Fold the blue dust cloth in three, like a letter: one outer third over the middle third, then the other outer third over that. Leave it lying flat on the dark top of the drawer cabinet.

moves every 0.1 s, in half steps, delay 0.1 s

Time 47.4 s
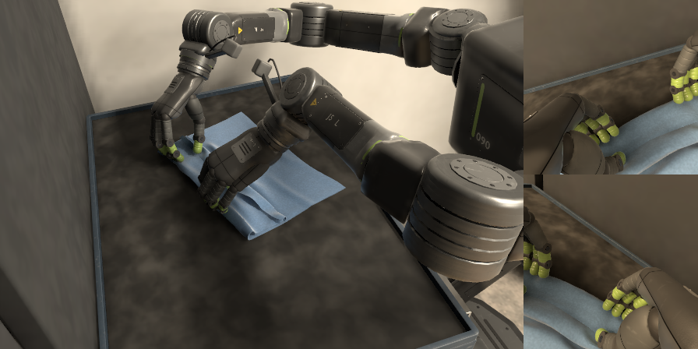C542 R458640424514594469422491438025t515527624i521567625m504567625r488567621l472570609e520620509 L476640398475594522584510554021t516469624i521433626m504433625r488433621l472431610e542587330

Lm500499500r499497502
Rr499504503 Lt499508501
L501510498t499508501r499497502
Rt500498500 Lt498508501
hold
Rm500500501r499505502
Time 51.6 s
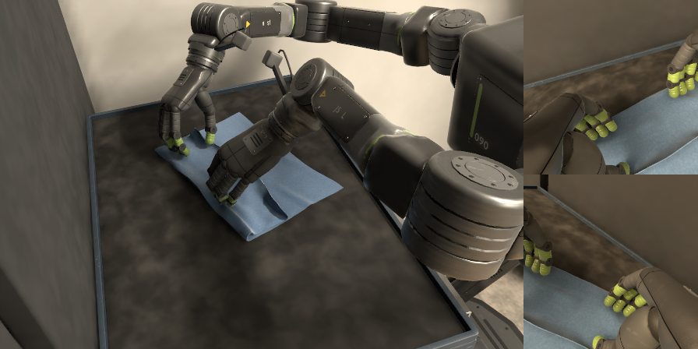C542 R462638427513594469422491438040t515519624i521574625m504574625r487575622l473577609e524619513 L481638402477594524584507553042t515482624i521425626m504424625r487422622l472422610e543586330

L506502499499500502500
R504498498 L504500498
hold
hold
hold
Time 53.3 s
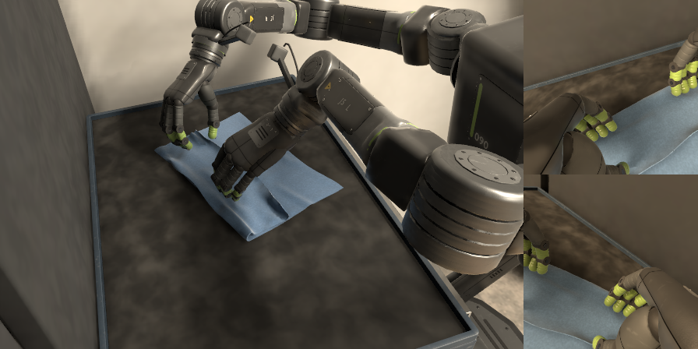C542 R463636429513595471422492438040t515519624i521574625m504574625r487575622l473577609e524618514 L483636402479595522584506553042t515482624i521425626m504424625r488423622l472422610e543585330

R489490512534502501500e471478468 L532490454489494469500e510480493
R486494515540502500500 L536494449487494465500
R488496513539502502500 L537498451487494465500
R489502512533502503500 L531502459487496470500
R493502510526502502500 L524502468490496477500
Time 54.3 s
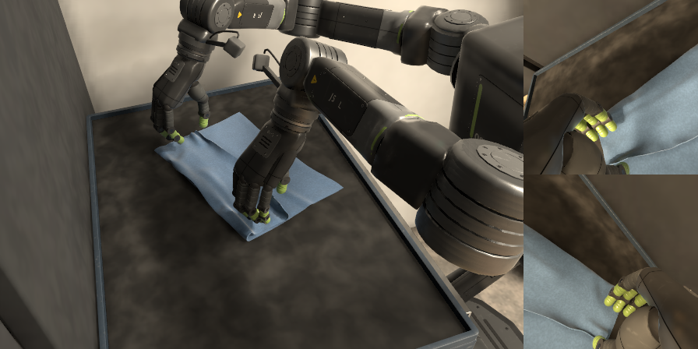C542 R458635435511599508421513441040t515519624i521574625m504574625r487575622l473577609e516612504 L494635388511599508580486559042t515482624i521425626m504424625r488423622l472422610e545581328

R511500506t500504500i500495500m500495500r500495500l500496500 L513500502500498500500t500495500i500506500m500505500r500505500l500504500
R519504512503500500500 L522504507l500509500
R527504518t500504500m500495500r500495500l500496500 L529504515i500506500m500505500r500505500l500503500
R528504519t500504500i500497500m500497500r500497500l500496500 L530504517t500496500i500504500m500505500r500505500l500504500
R527504518r500498500 L525504517m500501500l500502500
R522506514t500503500i500498500 L522506514t501487497i500508498m500504499
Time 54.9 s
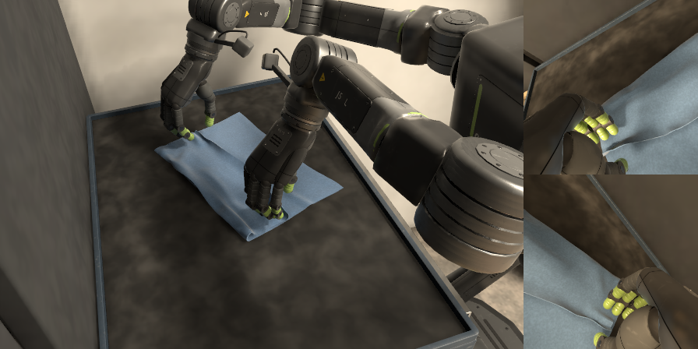C542 R462637438511599509421514441030t515523624i521569625m504569625r487569622l473572609e518612508 L498636390511599508579486560031t515477625i521431626m504430625r488429622l472427610e545581328

R518506509t501512498i500493499m500496499 L517508510t500499500i500501500m500501500e498498509
R514508505t500501500i500499500m500499500 L514510505t499500500i500499500e498500506
R508508503i500501500 L508508503e500500500
R503506500m500502500 L504508501
hold
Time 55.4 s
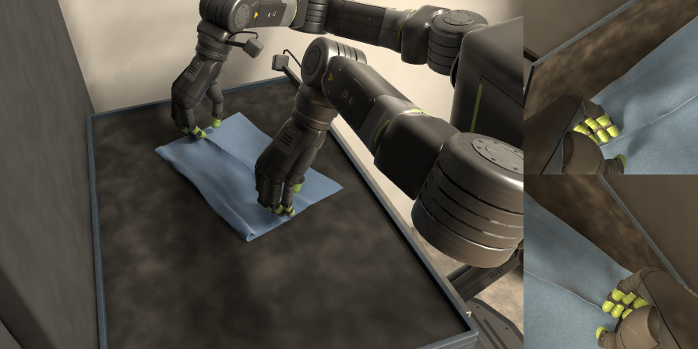C542 R466639440511599509421514441022t515529624i521565625m504566625r487568622l473570609e521613511 L502639393511599508579486560025t515473624i521433625m504432625r488432622l472430610e545581329

R502500497
hold
L503496500
R503486500 L503486500
R504474501 L506476499
R516468509496500505500 L521470506499500504500
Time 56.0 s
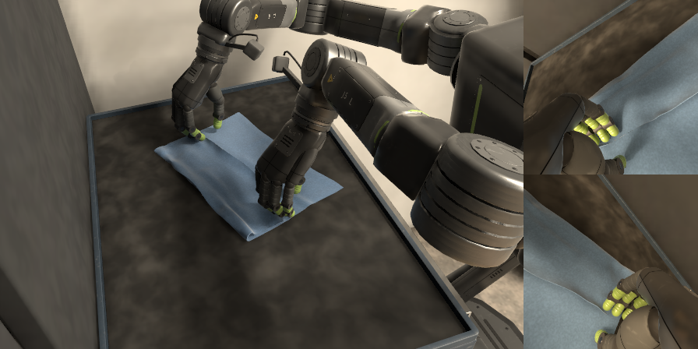C542 R466639440511599509421514441026t515526624i521567625m504567625r487568622l473570609e521613511 L502639393511599508579486560025t515473624i521433625m504433625r488432622l472430610e545581330

R530474523494502508500 L541474516497500508500
R550482540492502511500 L564482528492500511500
R561490549490500513500 L575490537490500513500e504468538
R558500546492500511500 L572500534490500513500e508460546
R546506535493500510500 L558508526493500510500
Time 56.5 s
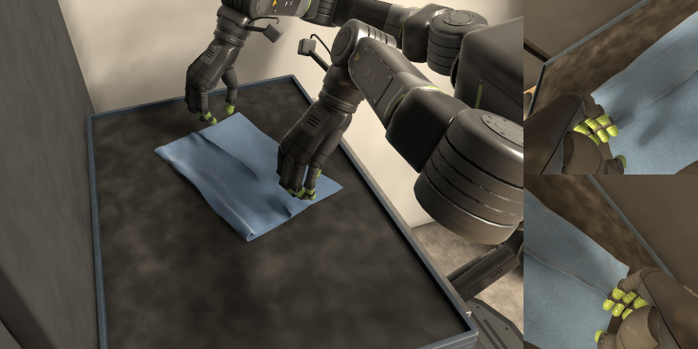C542 R473634446505600504420506441026t515526624i521567625m504568625r487568622l473570609e530612521 L512634397505600504580494560025t515473624i521433625m504433625r488432622l472430610e546576334

R527506518 L533508513
L514504501499500502500
R501498498500500500500 L502498497
hold
hold
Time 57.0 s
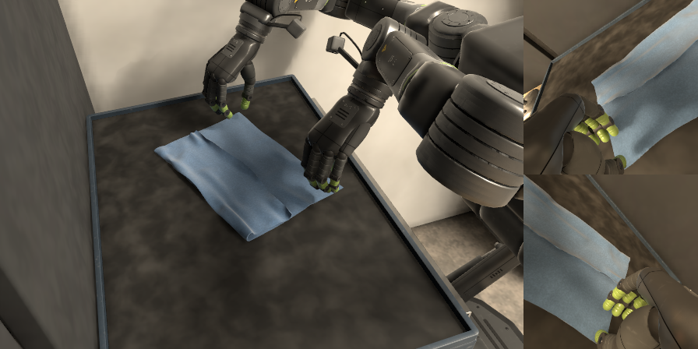C542 R479636451500600500419500441026t515526624i521567625m504568625r487568622l473570609e539612528 L519636401500600501580500560025t515473624i521433625m504433625r488432622l472430610e547572339

R503498500
hold
R503498500 L504498501
R503498500
hold
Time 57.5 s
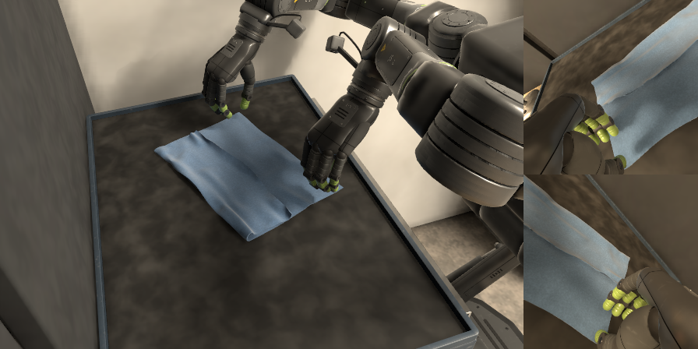C542 R479636452500600500419500441026t515526624i521567625m504568625r487568622l473570609e539612528 L519635401500600501580500560025t515473624i521433625m504433625r488432622l472430610e547572339

hold
R501500498 L501500498
R500510500 L501510498
R499520502500498500500 L500522497498500499500
R499526502 L500528497
R499522502499498502500 L500524497
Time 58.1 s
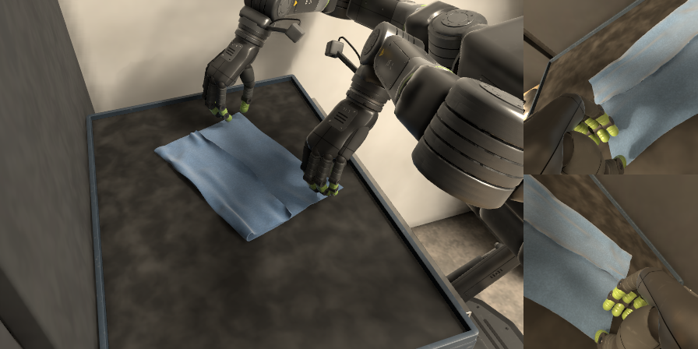C542 R478638452500600500420500440026t515526624i521567625m504568625r487568622l473570609e540612528 L519638401500600500580500560025t515473624i521433625m504433625r488432622l472430610e546573339

R500516500 L503516500
R503510500 L504510498
hold
R501508498
R500508497501500498500t500499501
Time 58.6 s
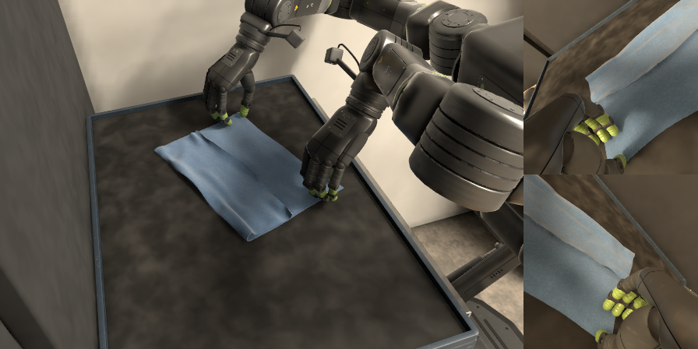C542 R478641452499600500420499440025t515527624i521567625m504568625r487568622l473570609e541612529 L519641401500600500580500560025t515473624i521433625m504433625r488432622l472430610e545574340

Lt500502500
Rt500499501m500500501 Lt500502501
Rt500504500i500496500m500496500r500495500l500495500 L500506497t500497500i500504500m500504500r500505500l500506499
R497506498 L498506496
R494506495t500505500i500496500m500495500r500495500l500495500 L495506494t500496500i500505500m500504500r500505500l501506500
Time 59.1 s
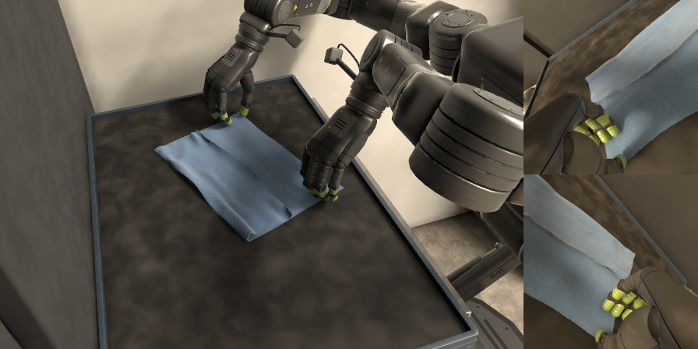C542 R478641452500600500420500440021t515528624i521564625m504565625r487565622l473566609e541612529 L519641401500600500580500560021t515472624i521435625m504436625r488435622l472434609e545575340

R492506491i500496500m500496500r500495500l500495500 L493506492t500496500i500505500m500504500r500505500l501505500
R492506491t500504500i500496500m500496500r500495500l500495500 L492506491i500504500m500504500r500505500l500505500
R492506491t501504500i500496500m500496500r500495500l500495500 L492506491t500497500i500504500m500504500r500505500l500505500
R492506491t501505500i500496500m500496500r500495500l500494500 L492506491t500496500i500504500m500504500r500505500l500505500
R492506491t501505500i500496500m500496500r500495500l500494500 L492506491t500496500i500504500m500504500r500505500l500505500
